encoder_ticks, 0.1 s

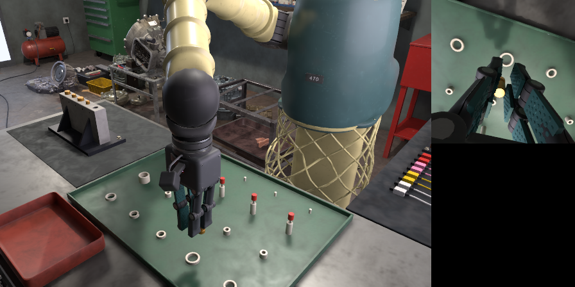R joints 114 3 46 60 134 71 -132, 934 45 104, 0 0 -100, -16 -99 -1, 14. Torso joints 582. Camera 1323 344 522, -74 -48 -48, -55 84 0
3346,2085,2574,2725,3578,2853,546,14,582

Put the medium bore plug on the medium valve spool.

3383,2140,2554,2804,3579,2834,541,8,583
